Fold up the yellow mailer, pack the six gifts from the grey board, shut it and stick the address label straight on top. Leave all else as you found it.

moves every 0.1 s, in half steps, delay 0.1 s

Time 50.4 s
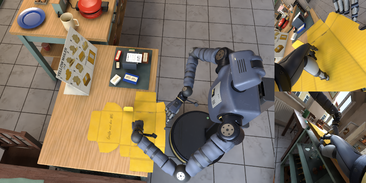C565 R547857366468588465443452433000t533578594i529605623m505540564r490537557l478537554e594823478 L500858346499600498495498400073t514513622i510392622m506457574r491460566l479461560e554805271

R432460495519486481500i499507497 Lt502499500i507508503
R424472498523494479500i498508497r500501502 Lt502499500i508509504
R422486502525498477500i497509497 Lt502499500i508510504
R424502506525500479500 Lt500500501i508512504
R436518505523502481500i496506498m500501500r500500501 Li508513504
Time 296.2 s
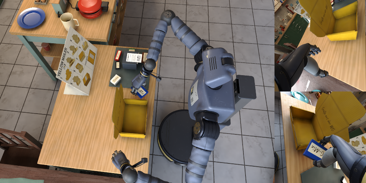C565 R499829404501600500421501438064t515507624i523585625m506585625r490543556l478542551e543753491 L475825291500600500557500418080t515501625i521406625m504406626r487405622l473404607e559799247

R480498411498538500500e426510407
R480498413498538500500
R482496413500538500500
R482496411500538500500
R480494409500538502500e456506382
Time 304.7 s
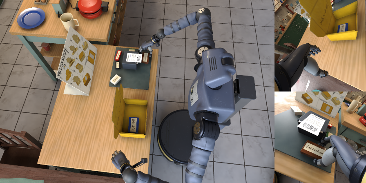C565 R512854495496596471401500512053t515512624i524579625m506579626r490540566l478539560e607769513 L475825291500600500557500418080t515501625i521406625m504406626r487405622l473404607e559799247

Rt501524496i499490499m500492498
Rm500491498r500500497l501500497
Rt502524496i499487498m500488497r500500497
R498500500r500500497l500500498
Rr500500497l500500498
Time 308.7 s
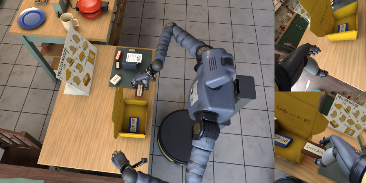C565 R500827407497595470401500511050t516515624i524579625m506579625r490543556l478542551e554785498 L475825291500600500557500418080t515501625i521406625m504406626r487405622l473404607e559799247

R473500393e409516404
R475500395
R477500395
R477498395t501524496m500489498
R477500395e449506398
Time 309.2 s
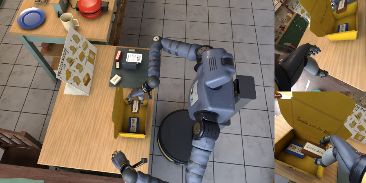C565 R493828379497596471401500510050t516515624i524579625m506579625r490543556l478542551e531790473 L475825291500600500557500418080t515501625i521406625m504406626r487405622l473404607e559799247

R479510401e459502404
R487538431500498500500
R494568464
R500582490
R502582498e514540495
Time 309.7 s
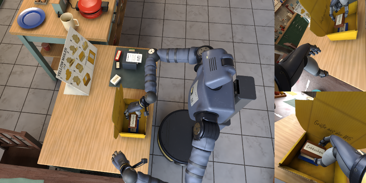C565 R489840360497596471400500509050t515514625i524579625m506579625r490543556l478542551e524797452 L475825291500600500557500418080t515501625i521406625m504406626r487405622l473404607e559799247

R502568500e512530497
R500548498e510522498
R500524500
hold
hold
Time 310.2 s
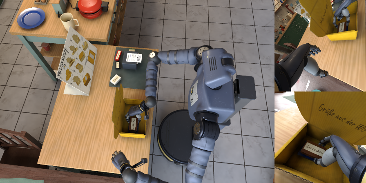C565 R489851359497596471400500509050t515514625i524579625m506579625r490543556l478542551e526802452 L475825291500600500557500418080t515501625i521406625m504406626r487405622l473404607e559799247

hold
hold
hold
R500500500
R498500500
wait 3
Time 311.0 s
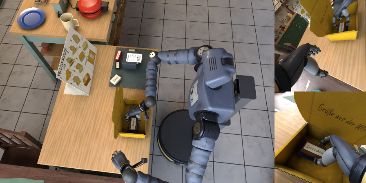C565 R489851359497596471400500509050t515514624i524579625m506579625r490543556l478542551e526802452 L475825291500600500557500418080t515501625i521406625m504406626r487405622l473404607e559799247

Rt500512498i500494499m500494499
Rt501500500i500499500m500499500
R500498500t500498500i500501500m500501500
Rt500498500i500503500m500503500
Rt500498500i500504500m500504500
Rt500495500i500506500m500506500r500499502l500499501
Rt500496500i500504500m500504500r500499504l500500503
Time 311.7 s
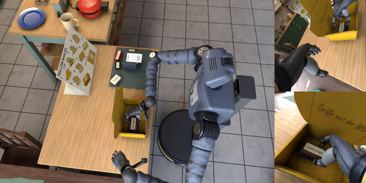C565 R488851359497596471400500509059t516510625i524584625m506584625r490542557l478542551e526802452 L475825291500600500557500418080t515501625i521406625m504406626r487405622l473404607e559799247

Rm500502500l500499503
Rr500499506l501498506
Rr500499505
R498486500t500501500r500499505l500500503
R498458502r500500502l500500502
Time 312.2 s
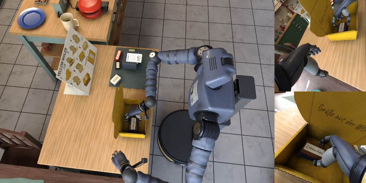C565 R488851359497596471400500509064t515507624i524586625m507586625r490541564l479539558e526802452 L475825291500600500557500418080t515501625i521406625m504406626r487405622l473404607e559799247

R498428500r500500501
R498408498e480452499
R503408514i500499500e485448513
R506420546500502500500e498454538
R512446578m500499500
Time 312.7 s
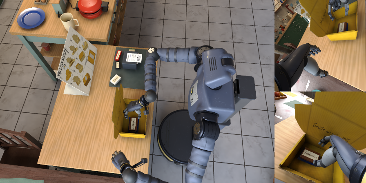C565 R488830362497596471400500510063t515508624i524585625m507586625r490540566l478539559e523793453 L475825290500600500557500418080t515501625i521406625m504406626r487405622l473404607e559799247

R519478599500504500500
R523498607t500501500
R521504607500504498500e559496601
R521504605t500503500i500498500m500498500e567488599
R519504605500504500500t499501500i500499500m500499500e574486595
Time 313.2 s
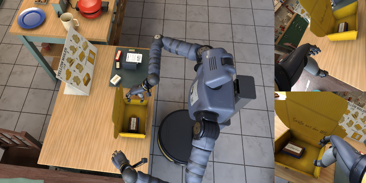C565 R493826388496595470401500513061t516509624i524585625m506585625r490540566l478539559e533789476 L475825291500600500557500418080t515501625i521406625m504406626r487405622l473404607e559799247

R515504605t500503500i500498500m500498500e582484590
R509504606500504500500t499500500i499500500m500499500e586482580
R501504604i500499500e589480572
R491504605500504498500e587478560
R479502605t500501500e580476548
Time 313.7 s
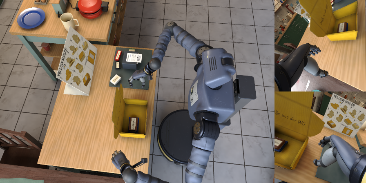C565 R495827419495595470401500517058t515510625i524583625m506583625r490540566l478539559e559783502 L475825291500600500557500418080t515501625i521406625m504406626r487405622l473404607e559799247

R469500606500504500500t500501500e572476539
R463500602e557478527
R458500598500504500500
R454500596i500499500m500499500
R452500596500504500500
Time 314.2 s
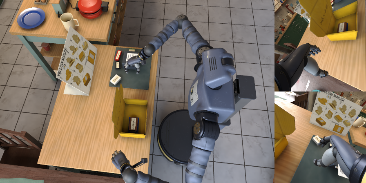C565 R486827444494595470402500519057t515511625i524583625m506583625r490540566l478539559e572779508 L475825291500600500557500418080t515501625i521406625m504406626r487405622l473404607e559800247

R454500598t500503500i500498500m500498500
R457500600500504502500t500501500i500499500m500499500
R457500602t500503500i500498500m500498500
R459502602500504500500t501500500i499500500m500500499
R459500600t501500500m500499500e492492498
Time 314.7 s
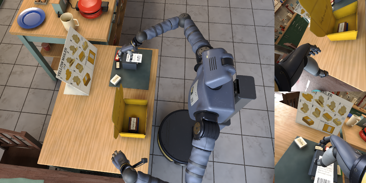C565 R474827471493595470402500522053t515513625i524581625m506581625r490540566l478539559e576777510 L475825291500600500557500418080t515501625i521406625m504406626r487405622l473404607e559799247

R457500598500504500500t500499500
R455500598500504502500t499500500i501500500
R456504596
R462518588500502502500
R471546567
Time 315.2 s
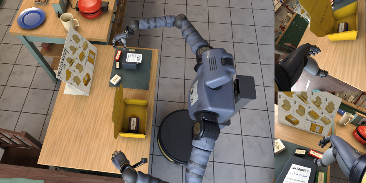C565 R461829499492595469403500524053t515513625i524581625m506580625r490540566l478539559e569779507 L475825291500600500557500418080t515501625i521406625m504406626r487405622l473404607e559799247

R482564543502502500500
R491564520
R498544506
R502520500
hold
